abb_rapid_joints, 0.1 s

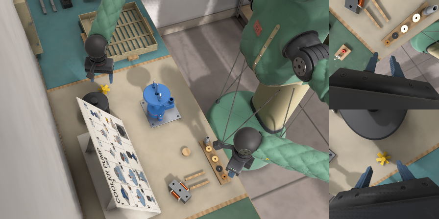R joints 114 23 -121 86 -66 71 -14, 871 -55 76, 0 0 -100, 92 -38 0, 68. L joints 1 96 9 127 98 -95 -13, 535 517 131, 1 3 -100, -77 -63 -3, 34. Torso joints 557. Base. Camera 987 878 1306, -22 -49 -85, -94 34 5
T_ROB_R: MoveAbsJ [113.8,22.6,-121.2,85.7,-65.9,71.5,-14.2], vmax, fine, tool0;
T_ROB_R: g_MoveTo 68.0;
T_ROB_L: MoveAbsJ [0.6,95.6,8.9,126.7,97.9,-94.7,-13.4], vmax, fine, tool0;
T_ROB_L: g_MoveTo 34.3;
Set_torso [556.9];
Set_base [0.0,0.0,0.0];

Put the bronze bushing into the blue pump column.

T_ROB_L: MoveAbsJ [8.2,95.8,1.0,126.8,97.9,-94.4,-13.5], vmax, fine, tool0;
Set_torso [555.8];
